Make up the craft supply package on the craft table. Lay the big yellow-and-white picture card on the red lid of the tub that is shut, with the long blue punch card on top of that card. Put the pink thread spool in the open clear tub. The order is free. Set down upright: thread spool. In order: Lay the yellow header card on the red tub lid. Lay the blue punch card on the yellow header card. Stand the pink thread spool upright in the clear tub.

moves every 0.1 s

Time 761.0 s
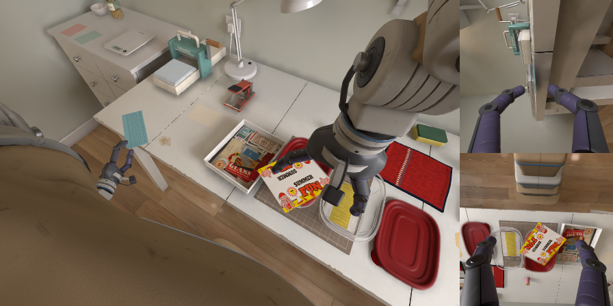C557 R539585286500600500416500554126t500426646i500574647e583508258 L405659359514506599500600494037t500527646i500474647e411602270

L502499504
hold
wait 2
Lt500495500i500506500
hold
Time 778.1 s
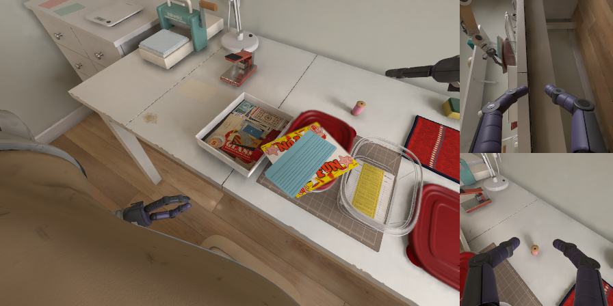C557 R605575357486560579598500518053t500465646i500535646e607545250 L471635297594508533492600496026t500522646i500479646e380573273

R500518498e500522502 L500517499e499518500
R500518498e500524502 L500518499e500519500
R500519498e500524502 L500520499e500519500
R500518499e500523503 L501518499e500519500
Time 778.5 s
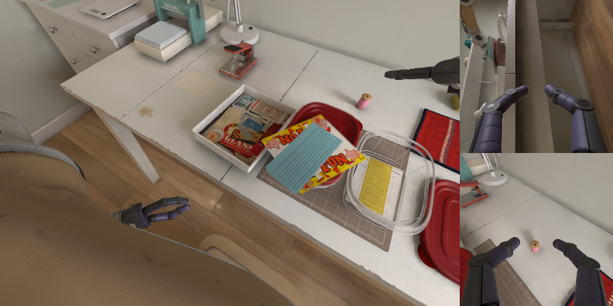C557 R605575356486560579598500518053t500465646i500535646e606547249 L470635296594509533492600496026t500522646i500479646e380573272

R500519498e500525502 L500519499e500519500
R500518498e500524502 L500519499e500519500
R500519498e500524503 L500519499e500519499
R500518499e500525503 L500518499e500519500
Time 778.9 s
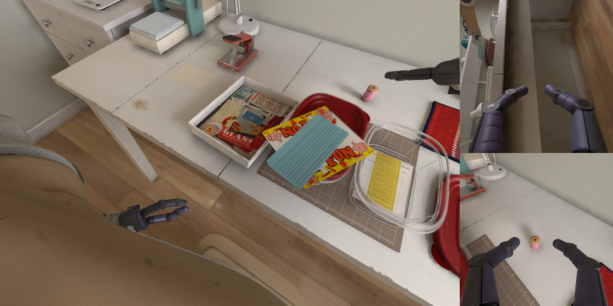C557 R604575355486560579598500518053t500465646i500535646e606548249 L469635294594509533492600496026t500522646i500479646e379572270

R499517498e500525503 L500517499e499518500
R500514498e500523504 L501515500e499516501
R500508498e499518504 L501510500e499512501
R499503499e498510503 L500505499e499506499
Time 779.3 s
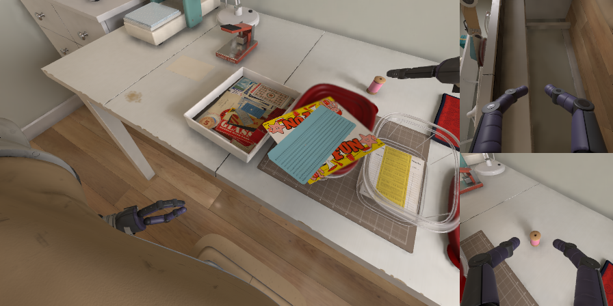C557 R603572353486559579598500518053t500465646i500535646e605550248 L469632293594509533492600496026t500522646i500479646e378571269

R499500499e498504502 L500501499
hold
hold
hold
R500504501
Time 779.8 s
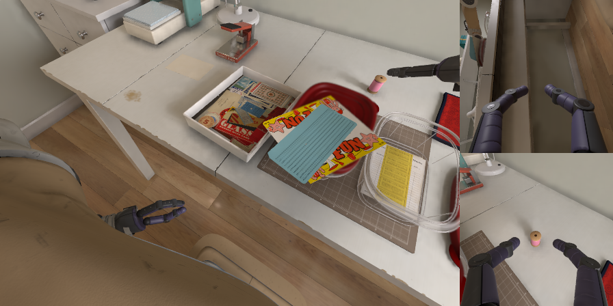C557 R603572353486559579598500518053t500465646i500535646e605551249 L469632293594508533492600496026t500522646i500479646e377571268

R499509505
R497517511
R496522515
R496524515
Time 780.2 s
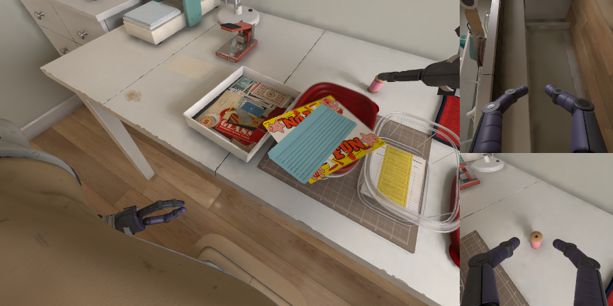C557 R602579358485560579598500518053t500465646i500535646e602551251 L469632293594508533492600496026t500522646i500479646e377571268

R497520513
R499516509
R499513506
R499510503
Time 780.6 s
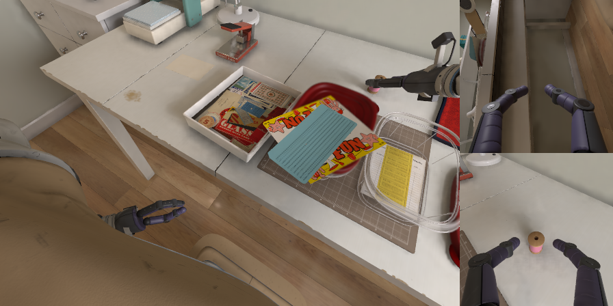C557 R601586363485559579598500518053t500465646i500535646e597548255 L469632293594508533492600496026t500522646i500479646e378571268

R499507501500501499500
R499502500
hold
hold
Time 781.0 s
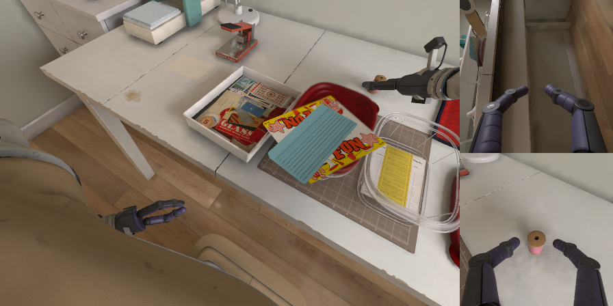C557 R601588364487560579599499517053t500465646i500535646e595548255 L469632293594508533492600496026t500522646i500479646e378571268

hold
Rt500505500i500495500
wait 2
Rt500505500i500495500
Rt500505500i500496500
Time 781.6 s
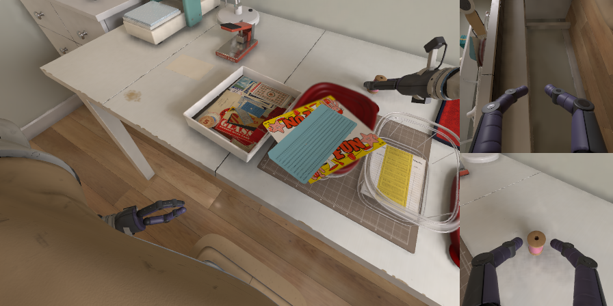C557 R601588364487560579599499517043t500470646i500530646e595548255 L469632293594508533492600496026t500522646i500479646e378571268

Ri500496500
Rt500505500i500496500
Rt500504500i500496500
Rt500504500i500496500
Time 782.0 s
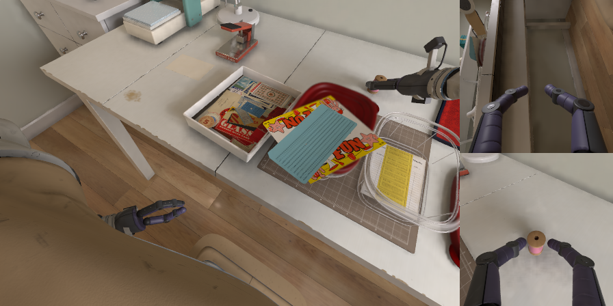C557 R601588364487560579599499517032t500476646i500525646e595548255 L469632293594508533492600496026t500522646i500479646e378571268

Rt500504500i500496500
Rt500504500i500496500
Rt500504500i500496500
Rt500504500i500496500
Rt500504500i500496500
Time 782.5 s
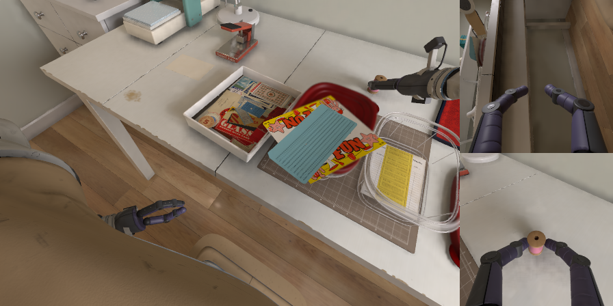C557 R601589364487560579599499517021t500482646i500520646e595548255 L469632293594508533492600496026t500522646i500479646e378571268

Rt500504500i500496500
Rt500504500i500501500
Rt500504500
Rt500501500i500499500
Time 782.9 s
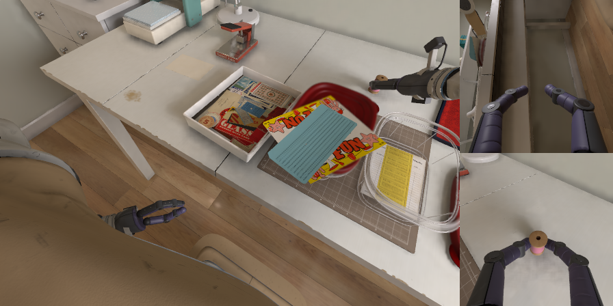C557 R601588364487560579599499517016t500487646i500519646e595548255 L469632293594508533492600496026t500522646i500479646e378571268

Rt500503498i500492498
Rt500506497i500486496
Rt500510496i500484494
hold
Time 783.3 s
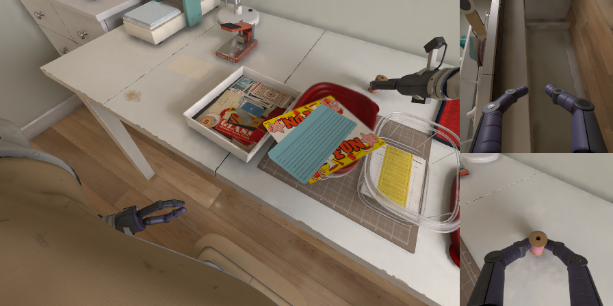C557 R601589364487560579599499517011t500488645i500516646e595548255 L469632293594508533492600496026t500522646i500479646e378571268

Rt500510496
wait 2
R500494498
R500489498
R500480497
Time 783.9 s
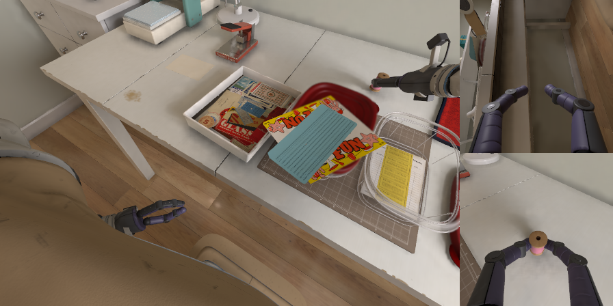C557 R601586364487560579599499517011t500488645i500516646e595547256 L469632293594508533492600496026t500522646i500479646e378571268

R500472495
R498464488500500501500
R495461482
R496467482
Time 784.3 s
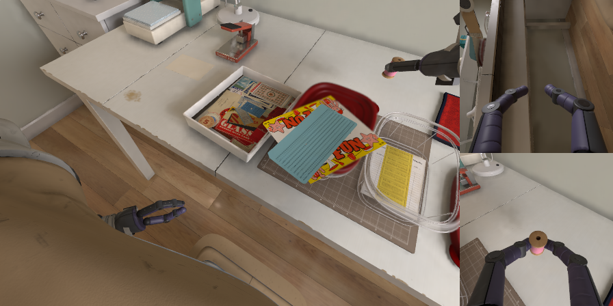C557 R600572359487559579599500517011t500488645i500516646e599547253 L469632293594508533492600496026t500522646i500479646e377571268

R496476486
R497486492
hold
hold
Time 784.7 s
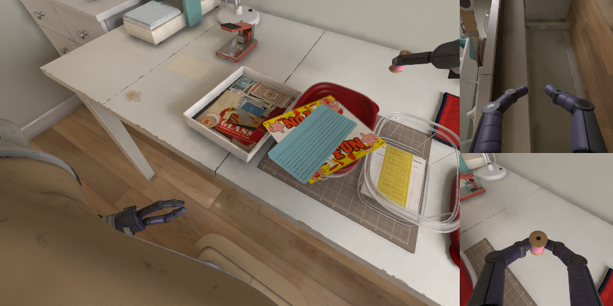C557 R599568357486560579599500517011t500488645i500516646e601546252 L469632293594508533492600496026t500522646i500479646e378571268

hold
R498498489500495500500
R495497478500490500500
R492496465500484500500
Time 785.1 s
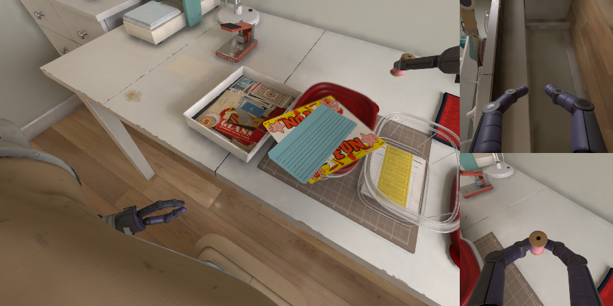C557 R598567352479560578597500526011t500488645i500516646e603548250 L469632293594508533492600496026t500522646i500479646e378571268

R489495455500478500500e521502481
R487495450500475500500e526496477
R487495448500474500500e528489474
R487495448499474501500e527482472
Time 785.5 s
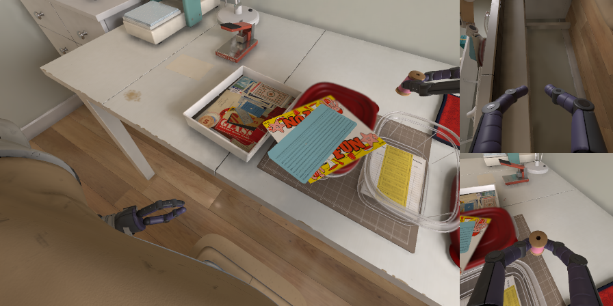C557 R592566332456559567583498556011t500488645i500516646e613548241 L469632293594508533492600496026t500522646i500479646e377571268

R487494446499474501500e526478471
R488495447499476501500e522481473
R488495449499478501500e518485474
R488499455499483501500e515492475
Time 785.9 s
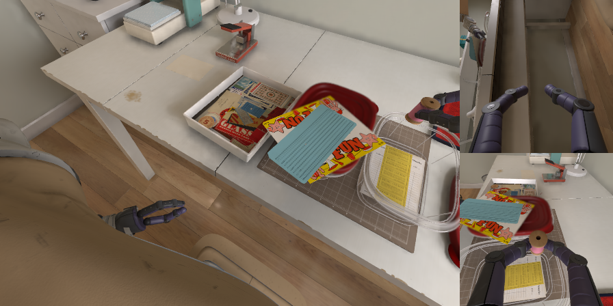C557 R587564311437560550562499578011t500488645i500516646e623541229 L469632293594508533492600496026t500522646i500479646e377571268

R488503460499488501500e514498474
R491511469500492501500e511503475
R494521477500494501500e509505478
R497528488e505508485
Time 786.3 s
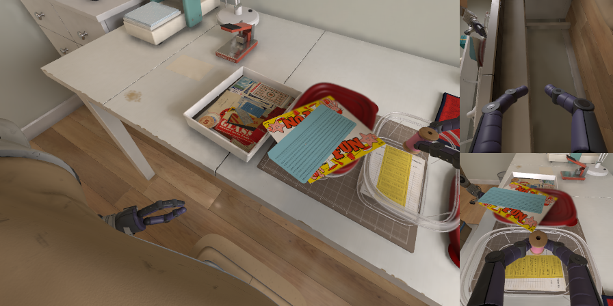C557 R584570300432559544554500584011t500488645i500516646e628542219 L469632293594508533492600496026t500522646i500479646e377571268

R499531495e502512492
R500530498
R501526498
R501520499
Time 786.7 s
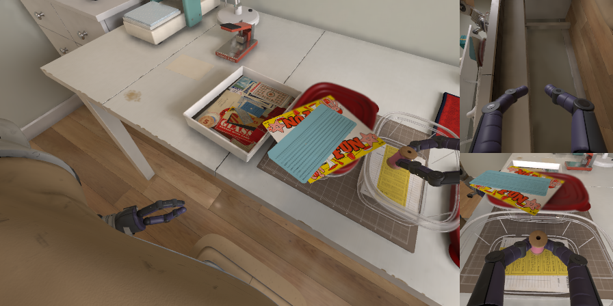C557 R584583300432559543554500584011t500488645i500516646e628548216 L469632293594509533492600496026t500522646i500479646e377571268

R500514500
R500508500
R499505499
hold
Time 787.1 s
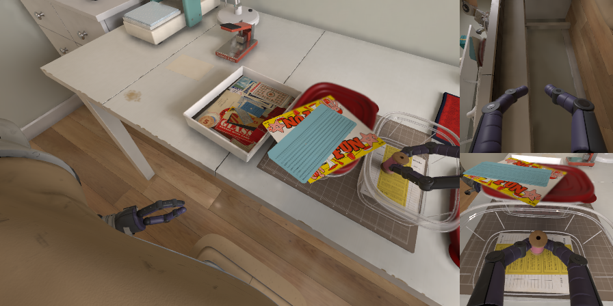C557 R584586300432559543554500584011t500488645i500516646e628550216 L469632293594509533492600496026t500522646i500479646e377571268

hold
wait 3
R500498500
hold
R500499500
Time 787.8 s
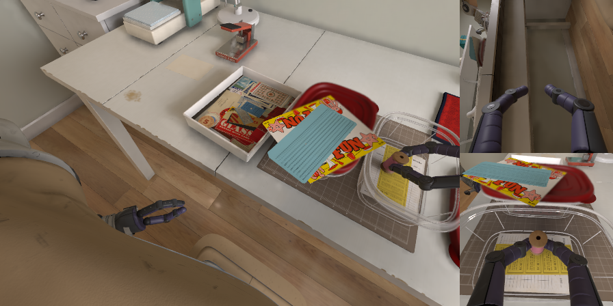C557 R584586300432559543554500584011t500488645i500516646e628550216 L469632293594508533492600496026t500522646i500479646e377571268

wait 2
Rt500507497i500489496
Rt500502499i500496499
Rt500499500i500501500
Rt500497500i500503500
Rt500495500i500505500
Rt500482500i500515500
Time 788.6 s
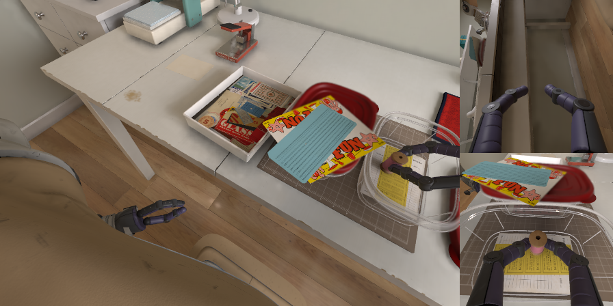C557 R584586300432559543554500584017t500485645i500519646e628550216 L469632293594508533492600496026t500522646i500479646e377571268

Rt500485500i500512500
Rt500489500i500508500
hold
hold
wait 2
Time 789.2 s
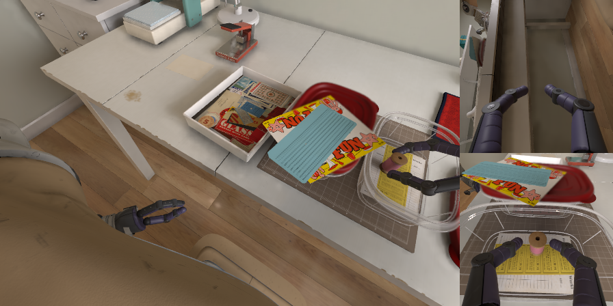C557 R584586300432559543554500584043t500470646i500529646e628550216 L469632293594508533492600496026t500522646i500479646e377571268

R499494499
R499489499
R499483500
R499478499
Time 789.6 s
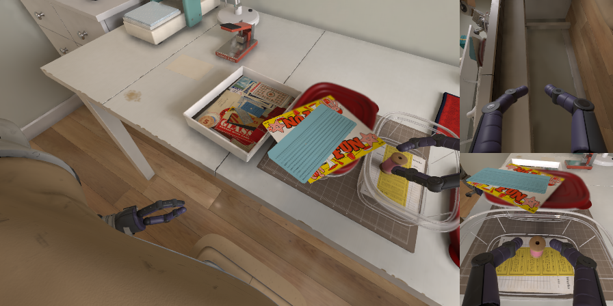C557 R584582300432559543554500584043t500470646i500529646e628548216 L469632293594508533492600496026t500522646i500479646e377571268

R501470497
R505463494e503476498
R510455491501500501500e504470493
R513452488502500504500e505471488
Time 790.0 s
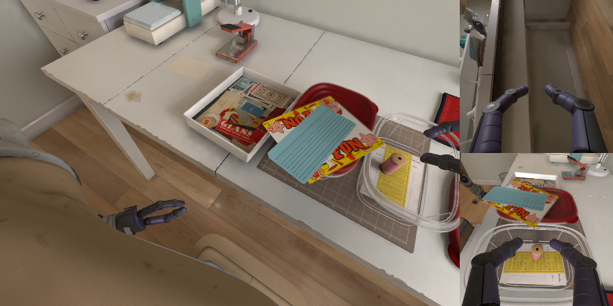C557 R587567298432558544554500584043t500470646i500529646e629540215 L469633293594508533492600496026t500522646i500479646e378571268

R514451485505500508500e506479482
R513454484507500511500
R510462486507499510500
R507474490505499508500
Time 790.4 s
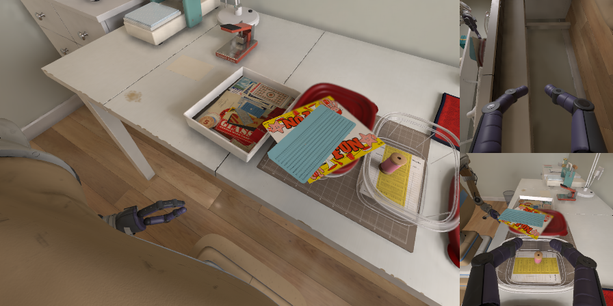C557 R592550293425545548554500584043t500470646i500529646e631535208 L469633294594509533492600496026t500522646i500479646e378571268

R503485495
hold
hold
hold
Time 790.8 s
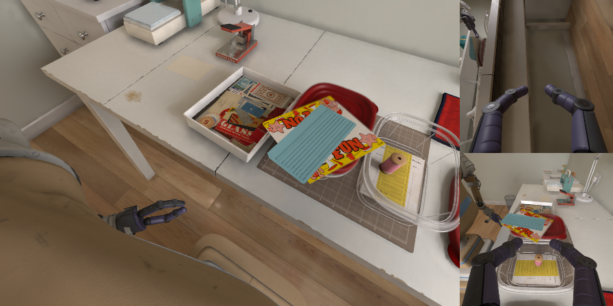C557 R593547292424543549554500584043t500470646i500529646e632534207 L469633294594509533492600496026t500522646i500479646e378571268

hold
hold
hold
hold
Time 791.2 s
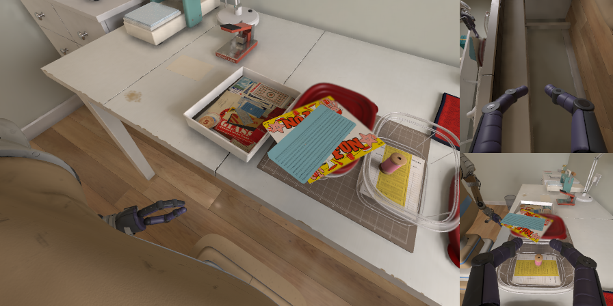C557 R593547292424542549554500584043t500470646i500529646e632534207 L469633294594509533492600496026t500522646i500479646e378571268

hold
hold
hold
hold
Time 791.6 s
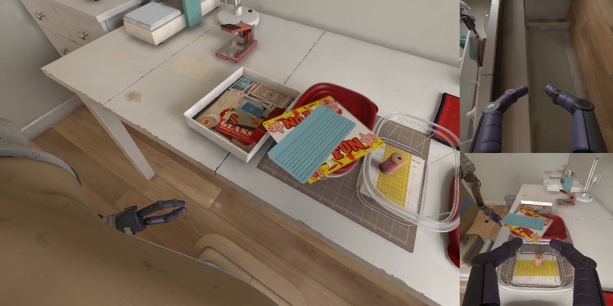C557 R593547292424542549554500584043t500470646i500529646e632534207 L469633294594509533492600496026t500522646i500479646e378571268

done
